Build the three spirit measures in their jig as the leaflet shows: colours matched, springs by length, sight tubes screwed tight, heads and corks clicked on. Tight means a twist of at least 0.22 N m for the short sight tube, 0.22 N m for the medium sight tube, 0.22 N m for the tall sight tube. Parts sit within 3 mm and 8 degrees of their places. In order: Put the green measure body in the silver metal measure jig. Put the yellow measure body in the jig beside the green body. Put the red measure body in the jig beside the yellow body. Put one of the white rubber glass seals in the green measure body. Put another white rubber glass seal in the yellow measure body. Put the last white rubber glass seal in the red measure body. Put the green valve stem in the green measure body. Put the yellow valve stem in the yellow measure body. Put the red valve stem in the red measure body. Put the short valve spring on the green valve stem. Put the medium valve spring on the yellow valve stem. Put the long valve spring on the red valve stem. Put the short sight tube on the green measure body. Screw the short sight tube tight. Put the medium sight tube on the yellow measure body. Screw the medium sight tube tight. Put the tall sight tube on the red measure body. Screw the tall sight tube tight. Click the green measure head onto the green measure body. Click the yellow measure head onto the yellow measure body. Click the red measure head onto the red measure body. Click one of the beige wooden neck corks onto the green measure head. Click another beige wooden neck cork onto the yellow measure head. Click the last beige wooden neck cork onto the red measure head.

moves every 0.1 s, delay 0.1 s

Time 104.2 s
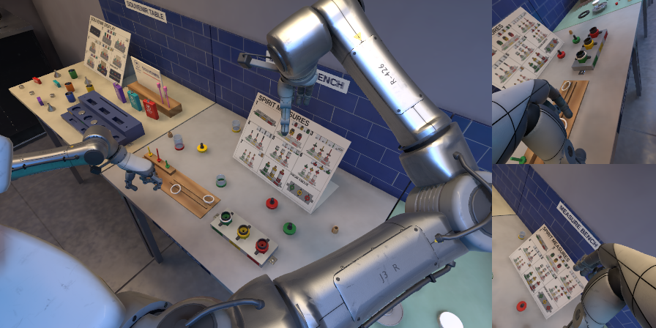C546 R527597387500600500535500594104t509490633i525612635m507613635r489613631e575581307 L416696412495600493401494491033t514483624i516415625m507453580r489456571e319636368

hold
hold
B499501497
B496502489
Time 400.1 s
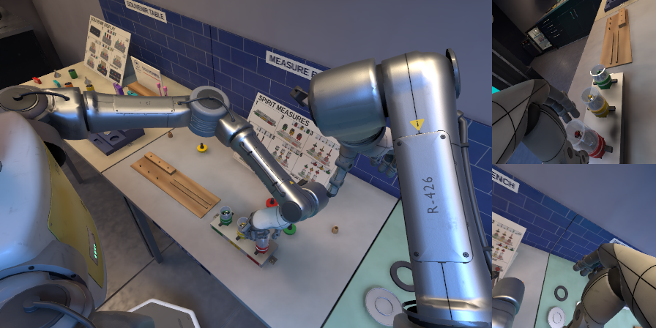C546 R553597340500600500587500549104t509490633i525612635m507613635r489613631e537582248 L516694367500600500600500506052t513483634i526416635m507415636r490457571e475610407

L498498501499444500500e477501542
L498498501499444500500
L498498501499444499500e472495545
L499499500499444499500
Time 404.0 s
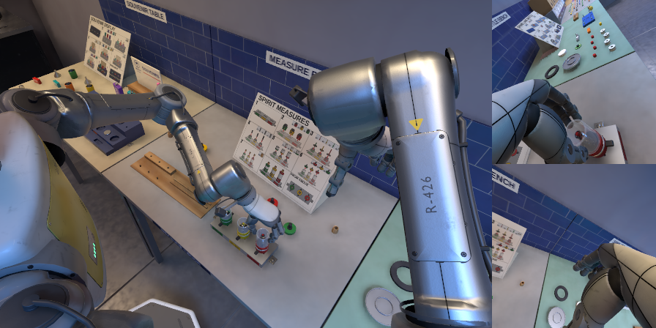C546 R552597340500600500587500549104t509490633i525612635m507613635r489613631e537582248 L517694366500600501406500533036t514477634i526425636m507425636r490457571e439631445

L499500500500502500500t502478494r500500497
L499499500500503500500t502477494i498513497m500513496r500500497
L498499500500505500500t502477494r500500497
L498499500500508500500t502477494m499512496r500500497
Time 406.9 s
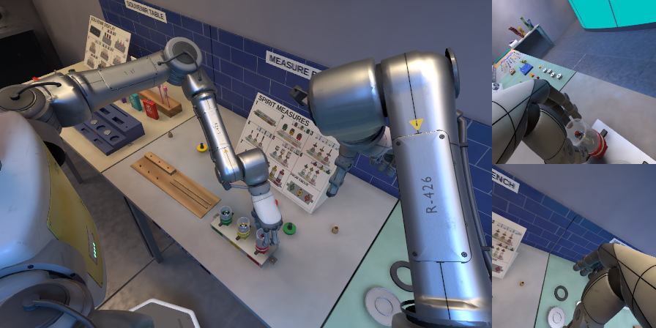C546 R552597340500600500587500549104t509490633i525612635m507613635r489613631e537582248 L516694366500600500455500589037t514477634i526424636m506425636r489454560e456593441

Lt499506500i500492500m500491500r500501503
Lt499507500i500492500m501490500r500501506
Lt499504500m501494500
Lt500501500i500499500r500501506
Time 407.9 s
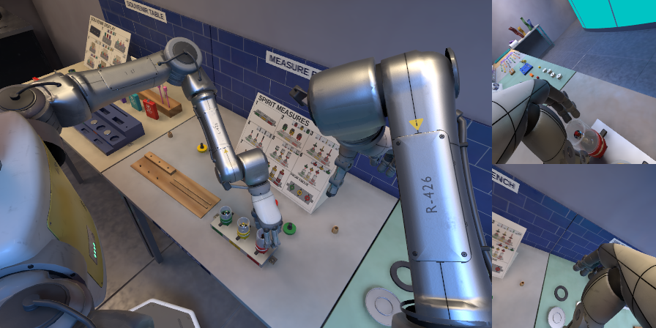C546 R552597340500600500587500549104t509490633i525612635m507613635r489613631e537582248 L516695366500600500455500589052t513483634i526415636m507415636r489457571e456594441

hold
Le495513504
Le488525509
Le487529509
Le491523505
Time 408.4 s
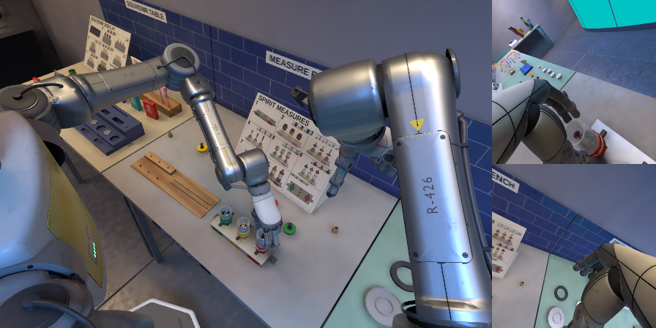C546 R552597340500600500587500549104t509490633i525612635m507613635r489613631e537582248 L516694366500600500455500589052t513483634i526416636m507415636r489457571e453599443

hold
hold
hold
Lt500498500i500502500m500502500
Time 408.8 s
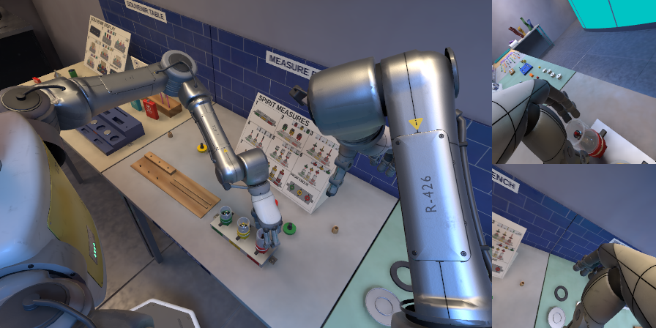C546 R552597340500600500587500549104t509490633i525612635m507613635r489613631e537582248 L516695366500600500455500589052t513483634i526416636m507415636r489457571e451604445

L498499500t501495500i500506500m500505500
Lt501495500m500506500
Lt501495500i500506500m500506500
Lt501496500i500507500m500506500
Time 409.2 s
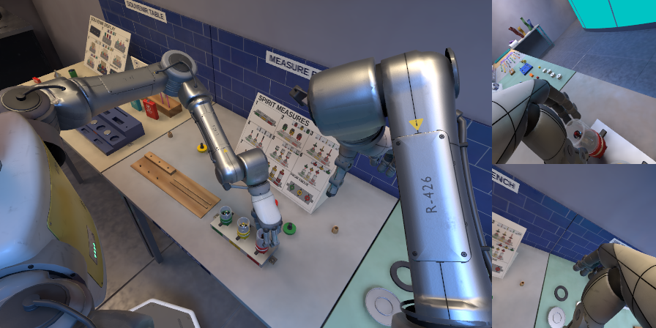C546 R552597340500600500587500549104t509490633i525612635m507613635r489613631e537582248 L516695366500600500455500589042t514479634i526421636m507420636r489457571e451604445

Lt501496500i500507500m500506500
Lt500501500i500502500m500506500
Lt501492499i499504499m500503499r500500499
Lt502482496i499508497m500506497r500500497
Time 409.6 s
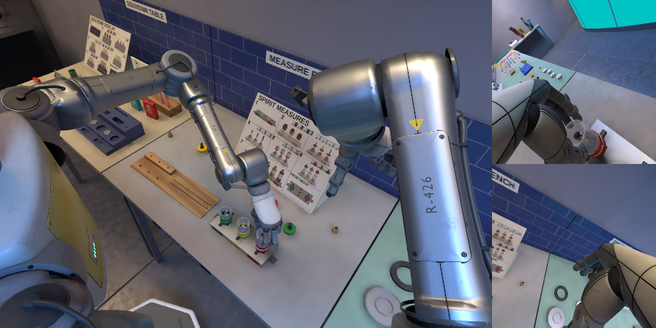C546 R552597340500600500587500549104t509490633i525612635m507613635r489613631e537582248 L516694366500600500455500589037t514479634i526426636m507426636r489457571e451604445

Lt502474494i499511497m500509496
Lt502476494r500500497
L498499500500501500500t502476494i498513497m499511496r500500497
L498499499500503500500t502477494r500500497
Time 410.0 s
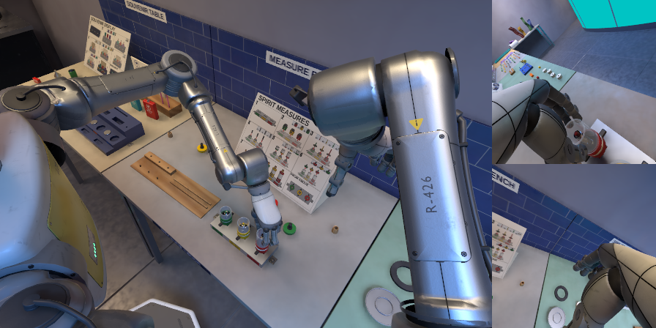C546 R552597340500600500587500549104t509490633i525612635m507613635r489613631e537582248 L516695366500600500455500589033t514475634i526426636m507425635r489456568e451604445

L498499499500505500500t502477494r500500497
L498499500500506500500t502477494r500499497
L499499501500510499500t502477494r500499497
L499499501500515499500t502477494r500499497
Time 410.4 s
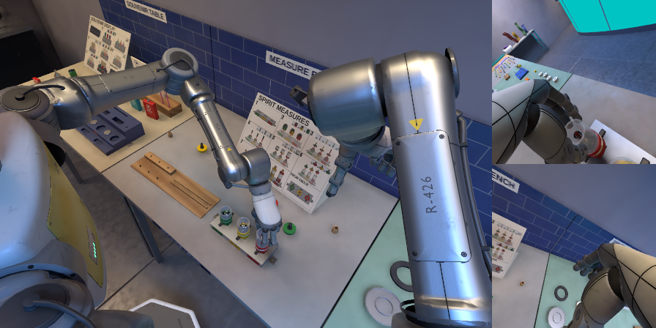C546 R552597340500600500587500549104t509490633i525612635m507613635r489613631e537582248 L516695366500600500461500592033t514475634i526427636m506426635r489456563e452602444

L499499500501523500500t502477494r500499498
L498500499501531501500t502477494
L498500500500542501500t502477494r500498499
L498499500500551501500t502477494e523524468
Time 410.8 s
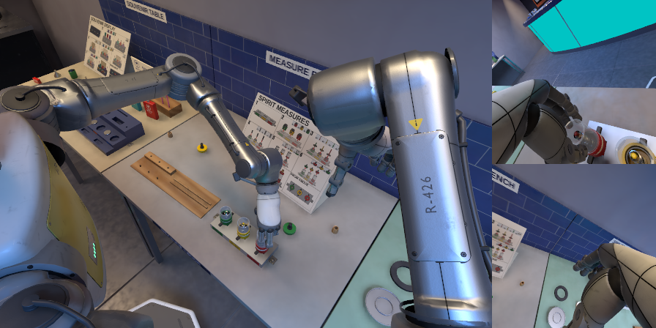C546 R552597340500600500587500549104t509490633i525612635m507613635r489613631e537582248 L516695366501600500497500600033t514475634i526427636m506426635r489455561e455604440

L498499500500555501500t501477494
L498499499500557501500t501477494e534510451
L498499499501557501500t501477494
L498499500501557500500t501477494e531501448
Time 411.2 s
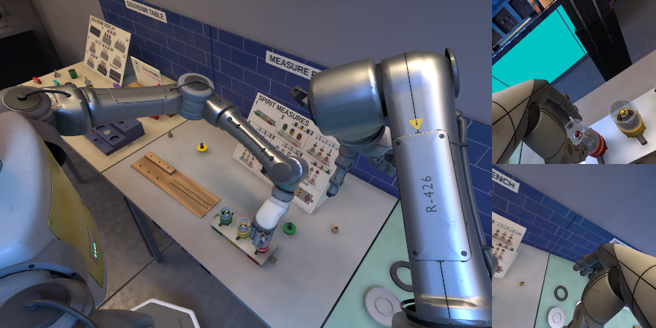C546 R552597340500600500587500549104t509490633i525612635m507613635r489613631e537582248 L516695366501600498568501573033t514475634i526427636m506426635r489453560e465612426

L498499500502556500500t501477494
L498499501502557500500t501477494
L499499500502557500500t501477494e516496462
L499499501502556500500t501477494
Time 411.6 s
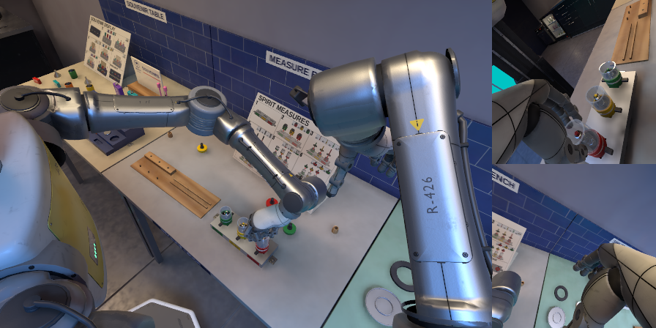C546 R552597339500600500587500549104t509490633i525612635m507613635r489613631e537582248 L516695366500600498600500502033t514475634i526427636m506426635r489453560e474611409

L499499501502556500500t501477494e509491479
L498499500502554500500t501477494
L499499500501537499500t501477494
L498499500501516499500t501477494
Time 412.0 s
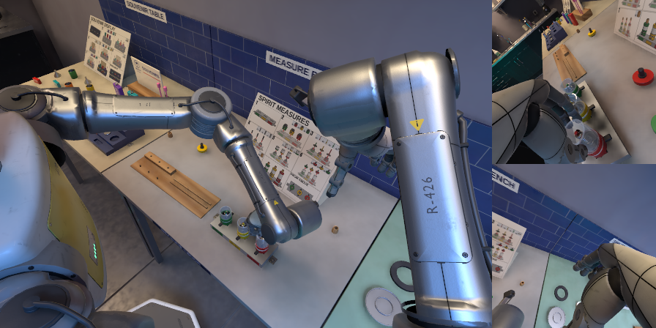C546 R552597339500600500587500549104t509490633i525612635m507613635r489613631e537582248 L516695366499600499574500432033t514475634i526427636m506426635r489453560e478608402

Lt501477494
Lt501477494
Lt501477494
Lt501477494
L499499501t500477494
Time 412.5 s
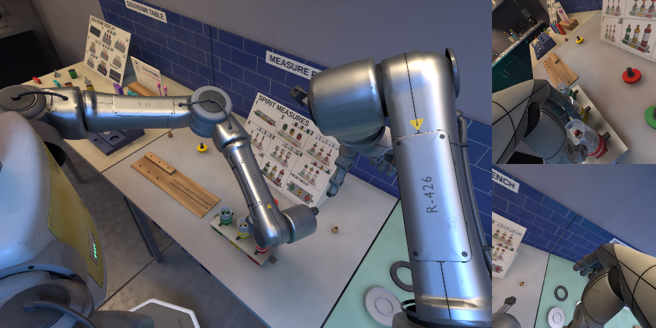C546 R552597340500600500587500549104t509490633i525612635m507613635r489613631e537582248 L516695366500600500569500428033t514475634i526427636m506426635r489453560e478607401

L499499502t500477494
Lt500477494
Lt500477494
Lt500477494
Lt500477494
Lt500487497i499507498m500506498
Lt500499500i500501500m500501500
Lt500501500i500499500m500499500
hold
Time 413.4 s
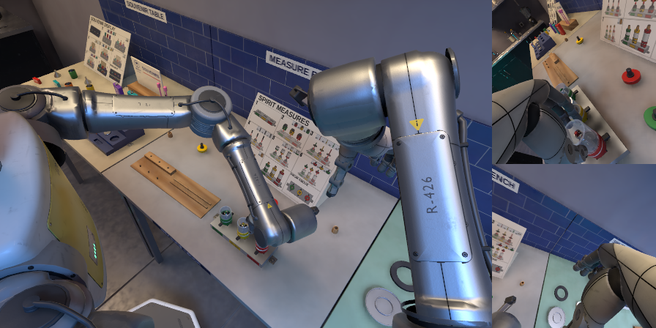C546 R552597340500600500587500549104t509490633i525612635m507613635r489613631e537582248 L516695367500600500569500428035t514477634i526426636m506425635r489453560e478607402

Lt500500499i500499500m500499500
Li500499500m500499500
Lt499503500i500496500m500495500
Lt499507500i500490500m500492500r500502505
Lr500503507
Lt500503500r500503507
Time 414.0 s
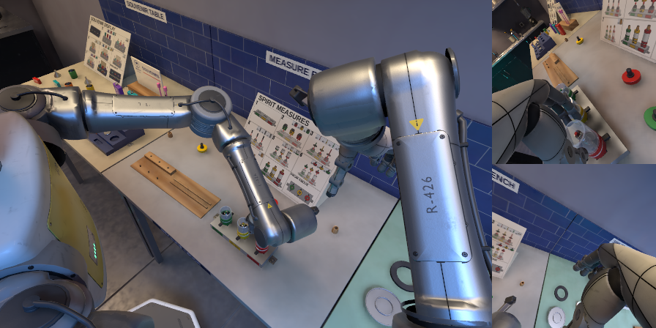C546 R552597340500600500587500549104t509490633i525612635m507613635r489613631e537582248 L516695367500600500569500428045t513481634i526420636m506419635r489454562e478607402

Lt500499501i499499500r500501505
Lm501499500r500500504
L499499500500490500500t500499500
L499499500500469500500e498507499
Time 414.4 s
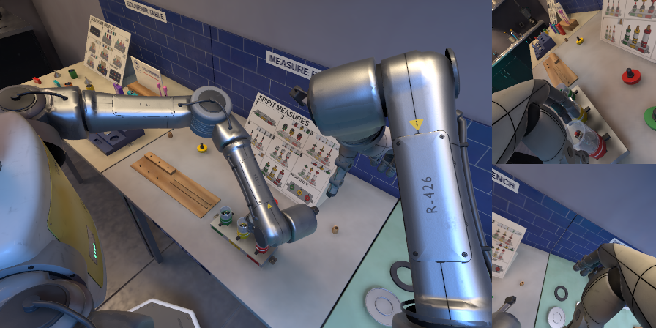C546 R552597340500600500587500549104t509490633i525612635m507613635r489613631e537582248 L516695367500600500569500428052t513483634i526415636m506416635r489456570e478607401

L498499501500452500500
L498499501500445500500e495510509
L497499501499444500500
L498499501499444500500e487507526
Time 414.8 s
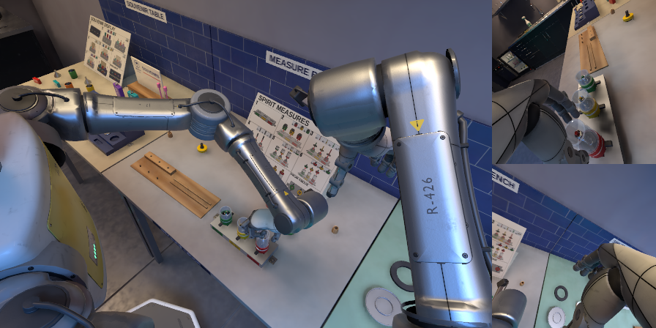C546 R552597339500600500587500549104t509490633i525612635m507613635r489613631e537582249 L516695366500600500597500477051t513483634i525415636m507415635r489456571e477610403

L497499501499443500500
L498499501499444500500e479505539
L498499501499443500500e475502544
L498499501499443500500
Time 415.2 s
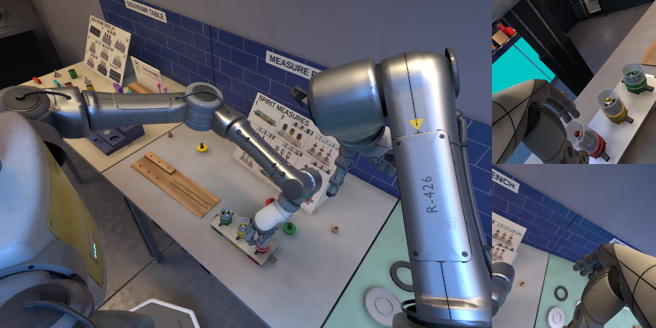C546 R552597340500600500587500549104t509490633i525612635m507613635r489613631e537582248 L516695366500600501585500553052t513483634i525415636m507415635r489456571e470612417

L498499501499444499500e469495545
L498499501499444499500
L498499500499448499500e473484534
L497499499498458499500e484478522
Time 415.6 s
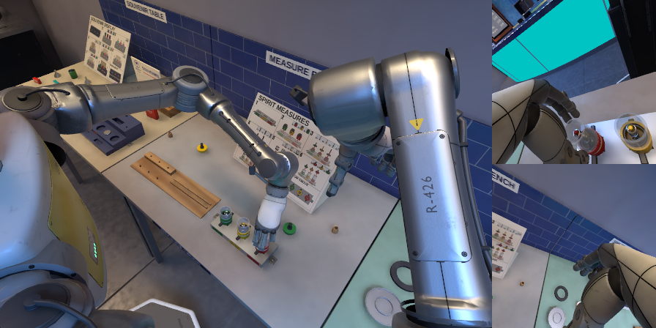C546 R552597340500600500587500549104t509490633i525612635m507613635r489613631e537582248 L516695367500600502520498598052t513483634i525415636m507415635r489456571e459609435

L498498500499467498500e495469511
L499499501499470498500e498475506
L498499499499471499500e487499512
L495499497498472499500e473536519
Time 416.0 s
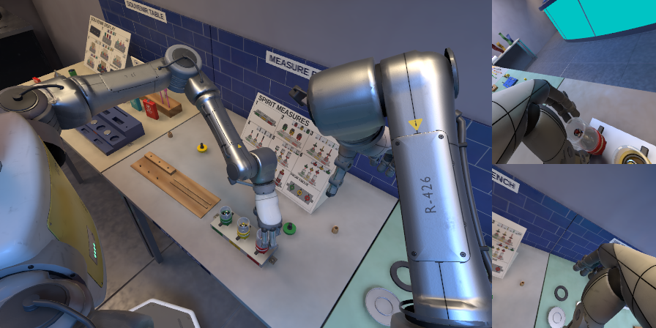C546 R552597340500600500587500549104t509490633i525612635m507613635r489613631e537582248 L517695367500600501467499595052t513483634i525415636m507415635r489456571e456598441

L495499498499471499500e465559518
L497500501500469499500e466562511
L499500500500462498500
L499500499500452498500
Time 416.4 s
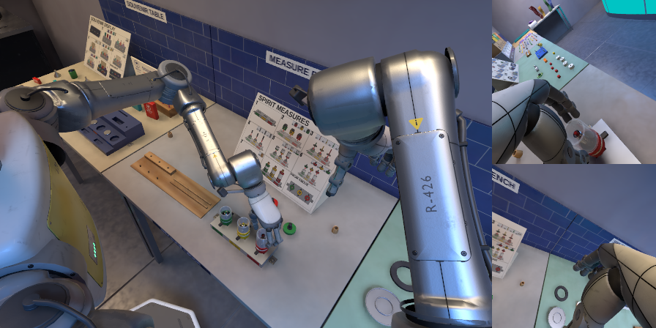C546 R552597340500600500587500549104t509490633i525612635m507613635r489613631e537582248 L516694366499600500432499573052t513483634i525415636m507415635r489456571e444616447

L499499499501445498500e483565478
L499499500501444499500
L499499499501461498500
L499499499501483499500
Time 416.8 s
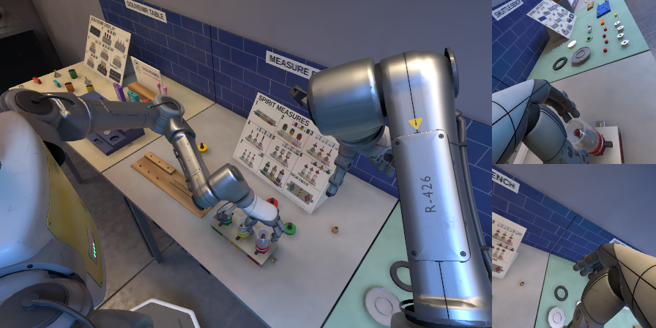C546 R552597340500600500587500549104t509490633i525612635m507613635r489613631e537582248 L516695366499600500401499510052t513483634i525415636m507415635r489456571e437641440

L499499500
hold
L498499501501500499500
hold
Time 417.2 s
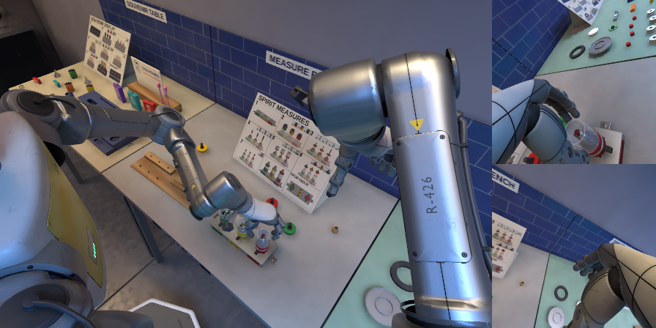C546 R552597340500600500587500549104t509490633i525612635m507613635r489613631e537582248 L516695366500600500400500495052t513483634i525415636m507415635r489456571e437645437

Lt500497500i500504500m500503500
Lt501495500i500506500m500505500
Li500506500m500505500
Lt501496500i500507500m500505500
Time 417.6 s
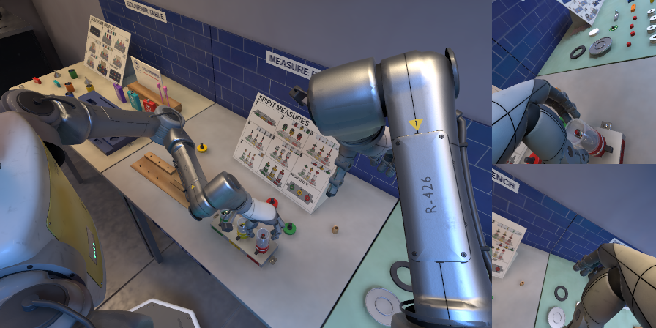C546 R552597340500600500587500549104t509490633i525612635m507613635r489613631e537582248 L516694366500600501400500495046t513481634i525419636m507418635r489456571e437645436

Lt501496500i500507500m500505500
Li500507499m500505500
Lt500501500i500502499m500505500
Lm500505500
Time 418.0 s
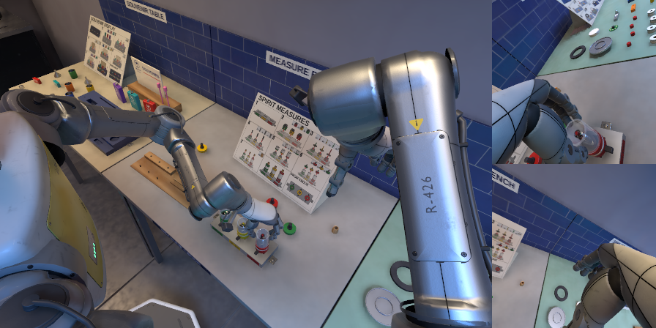C546 R552597340500600500587500549104t509490633i525612635m507613635r489613631e537582248 L516694366500600501400501495037t514477634i526425636m507424635r489456571e437645436

L499500500t501492499i500505499m500502499
L499500500500502500500t502482497i499509499m499504498r500500497
L499500500500504500500t502481496i499509498m499505497
L498499501500505500500t501482496i499510497m500507497r500500497
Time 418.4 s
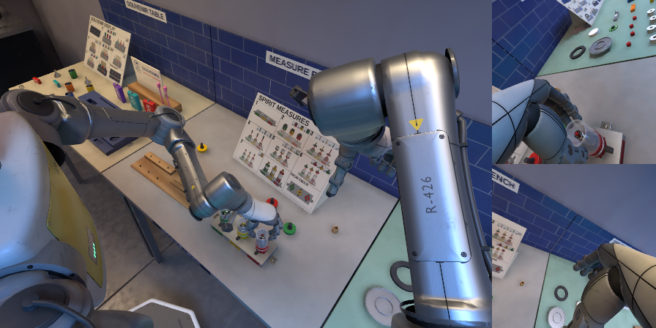C546 R552597340500600500587500549104t509490633i525612635m507613635r489613631e537582248 L516695366500600501400500496034t514477634i526426636m507426635r489456570e437645436

L498499501500508500500t501483496i499511497r500500497
L498499500500512500500t501484497m500508498r500500497
L499499500499518500500t501484497r500500497e500482513
L499499500499526500500t501482496i498512498r500499497
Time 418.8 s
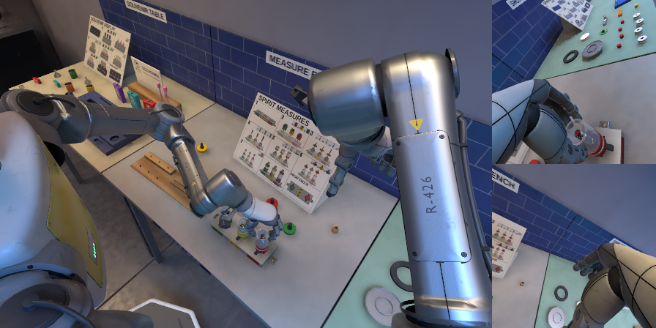C546 R552597340500600500587500549104t509490633i525612635m507613635r489613631e537582248 L516695366500600501400500507033t514476634i526426635m507426635r489456566e436643439

L499499501500534500500t502480495i498513497m500508497r500499497
L498500501500543500500t502477494m500509497r500499497
L497500501499547501500t502476494i498514496m500510497e523436513
L498500501499542501500t502476494r500499498
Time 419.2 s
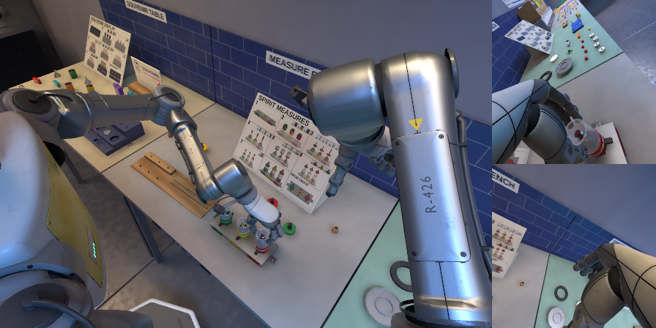C546 R552597340500600500587500549104t509490633i525612635m507613635r489613631e537582248 L516695366501600502414500551033t514476634i526426636m507427635r489455562e438629446

L499500501499535501500t502477494
L499500502499532501500t502477494r499499499e534443485
L499500503500531500500t502476494e527466483
L498500501500531500500t502476494e514502487
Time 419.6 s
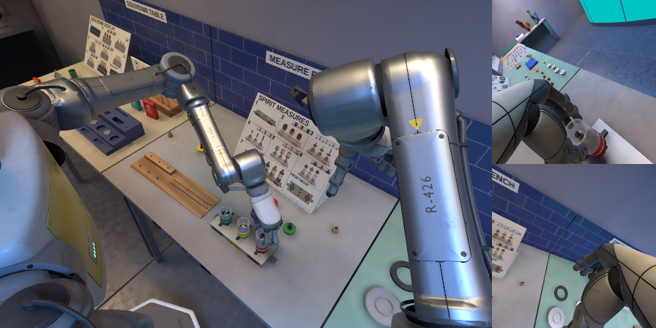C546 R552597340500600500587500549104t509490633i525612635m507613635r489613631e537582248 L516695366501600501453500588033t514476634i526427636m507427635r489454560e451604445

L497500500500532501500t502477494
L497500500500539502500t502477494
L498500500500546501500t502477494
L498500499500551501500t502477494
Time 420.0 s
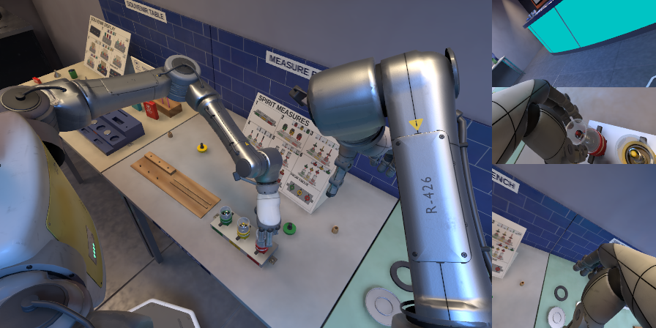C546 R552597340500600500587500549104t509490633i525612635m507613635r489613631e537582248 L516695367502600500499500600033t514476634i526426636m507427635r488454560e455607440

L498500500501552501500t502477494e532511457
L498500500501552501500t502477494
L498500500501552501500t502477494
L498500500502552501500t502476494e528500451
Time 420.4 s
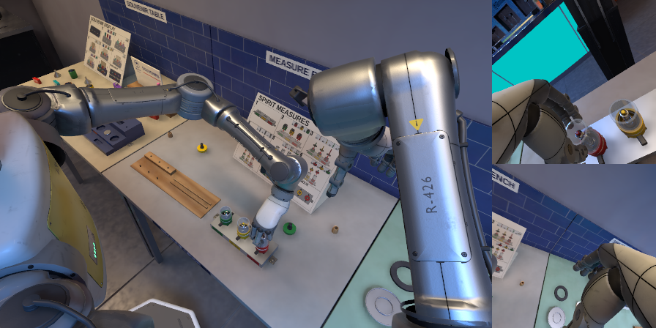C546 R552597339500600500587500549104t509490633i525612635m507613635r489613631e537582248 L516695367501600498565500576033t514476634i526427636m507427635r488454560e466612425

L498500500502553501500t502476494e526492451
L499500500502553500500t502476494
L499499500501551500500t502477494i498515496e516494465
L498499501501536500500t502477494
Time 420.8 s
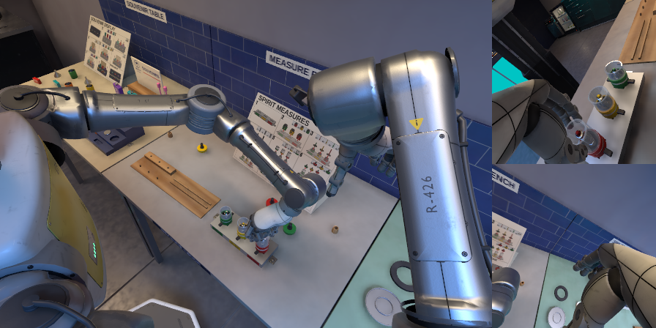C546 R552597340500600500587500549104t509490633i525612635m507613635r489613631e537582248 L516695366500600498599500513032t514475634i526426636m507427635r488454560e475611409

L498500501502517500500t502477494m500507498
L499500502502505500500t502477494m500505498
Lt502477494i498517495
Lt501477494
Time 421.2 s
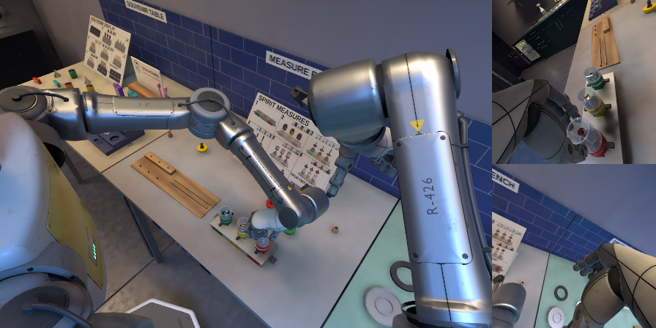C546 R552597339500600500587500549104t509490633i525612635m507613635r489613631e537582249 L516695366499600499598501481031t514475634i526425636m506430634r488454560e477609403

Lt501477494
L498500502500507500500t501477494
L498500502500514500500t501477494
L499500502500523499500t501477494m501504499
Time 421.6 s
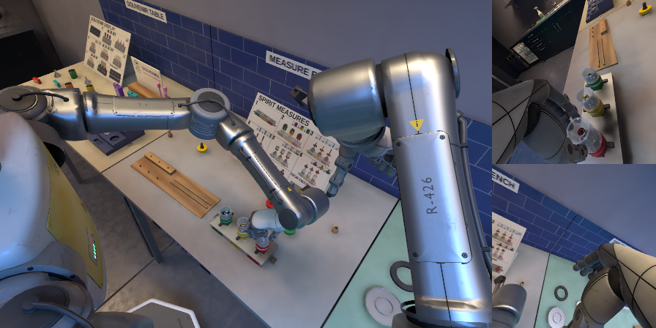C546 R552597339500600500587500549104t509490633i525612635m507613635r489613631e537582249 L516695366499600499597501476030t514475634i525426636m506431634r488454560e477609403

L499500501500530499500t501478494m500501500
L499500501501533499500t500479494e504493491
L500500502501532499500t500480494
L501500503501522499500t499483495i500516496m500503498
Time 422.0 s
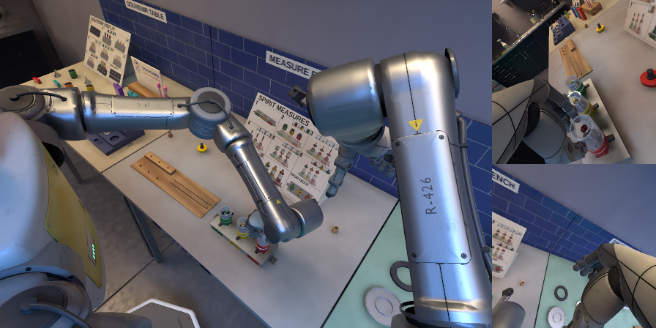C546 R552597339500600500587500549104t509490633i525612635m507613635r489613631e537582249 L515695366499600500580500440025t515471633i524425636m506433633r488454560e478608401

L502500504500510500500t499485496
Lt498486496
Lt498486496
Lt498488497i500513497
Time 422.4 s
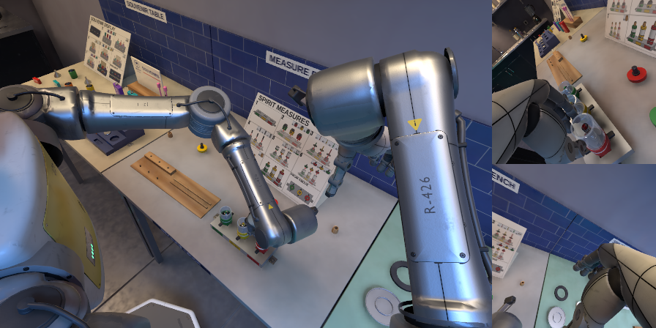C546 R552597339500600500587500549104t509490633i525612635m507613635r489613631e537582249 L515695365498600499571501430022t515469633i524425636m506436632r488454560e478606400

Lt499495499i500506499
Lt500501500i501500500
Li501500500m500499500
Li501500500m500498500
Lt500501500i500501500
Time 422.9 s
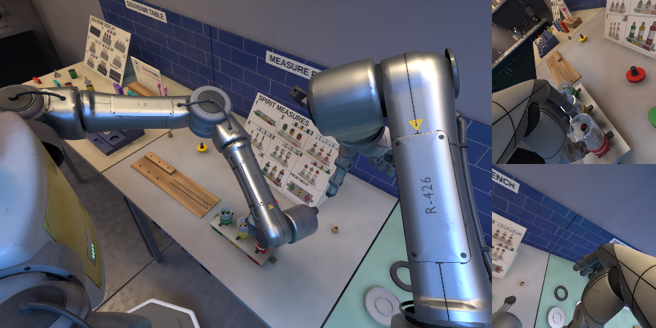C546 R552597339500600500587500549104t509490633i525612635m507613635r489613631e537582249 L515695366498600499571501430026t515471633i524422636m506436631r488454560e478606400

Lt500502500i500500499m501496501
Lt499507500i500496499m501489502r500501502
Lt498510500i501493499m501480503r500501506
L501499504501500499500t498512501i502489499m502475504r501501506
Lt498509501i502493500m501482502r501501506
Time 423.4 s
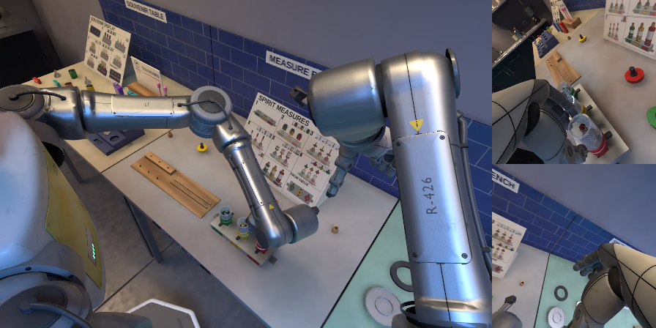C546 R552597339500600500587500549104t509490633i525612635m507613635r489613631e537582249 L516695366499600500571501430040t514478633i524417635m506425633r488455562e478606401

Li501498501m500494501r500501505
Li500501500m499501500r500501504
Li500501500r500501503
Lm500502500
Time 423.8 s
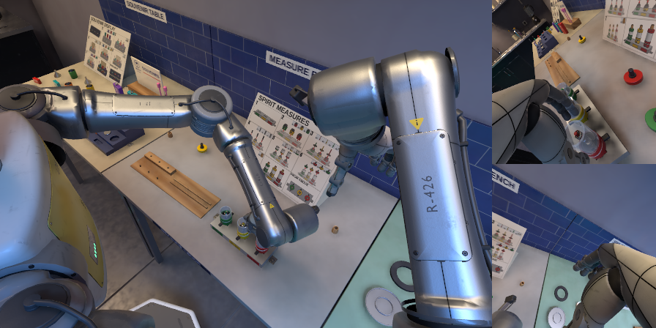C546 R552597340500600500587500549104t509490633i525612635m507613635r489613631e537582248 L516695367499600500571501430060t512487634i526411636m507409635r489456570e478606401

L499490501
L499479501
L501473501500495500500
L504475502500489500500
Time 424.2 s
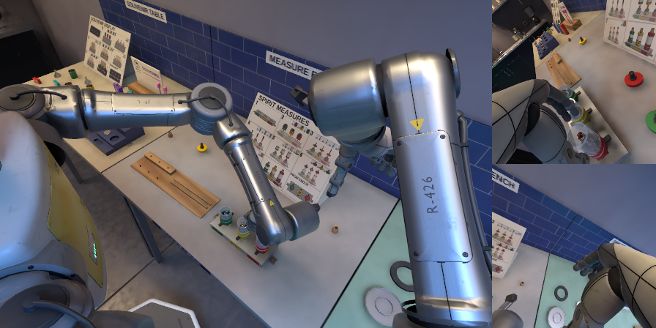C546 R553597340500600500587500549104t509490633i525612635m507613635r489613631e537582248 L517691367499600500571501430059t512487634i526411635m507411635r489457571e478604402

L507483504500484500500
L508490505500481500500
L509496505500480500500e502502493
L509498505500481500500
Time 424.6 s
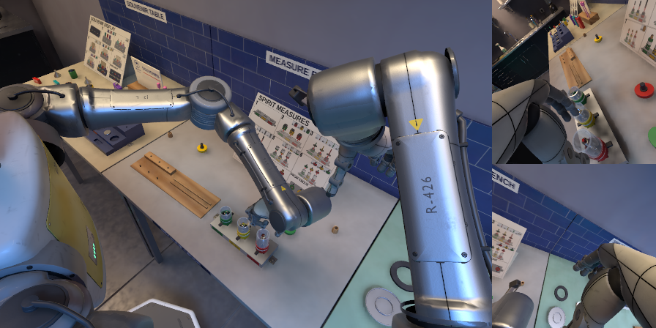C546 R552597339500600500587500549104t509490633i525612635m507613635r489613631e537582248 L519684368499600500584501445059t512487634i526411635m507411635r489457571e479601402

L509498504500481500500
L508498504500481499500
L508499505500481499500
L508500505499481500500
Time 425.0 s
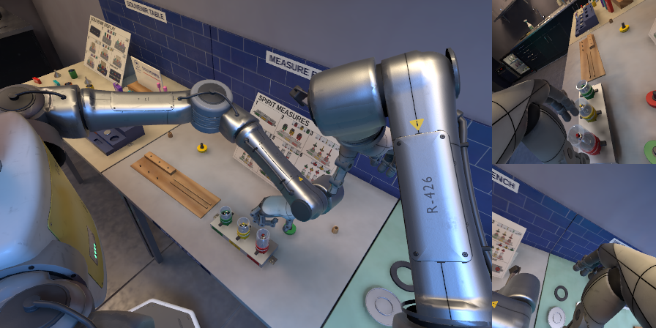C546 R552597340500600500587500549104t509490633i525612635m507613635r489613631e537582248 L524683369499600500596501471059t512487634i526411635m507411635r489457571e479602400

L508500504499481500500
L508499505500481499500
L508499505500480499500e503503492
L508499505500480500500
